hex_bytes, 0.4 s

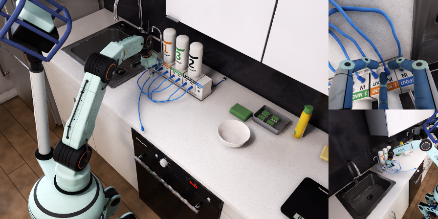R -63 1096 1396, 19 94 27, 3 -28 96, 23, tips 0 -19 133, 17 10 133, -17 10 133. Base. Camera 2080, 0 71 71, 100 0 0

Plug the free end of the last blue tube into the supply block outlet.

8147EB7B9800800800D84800800800800800800800800800800800800
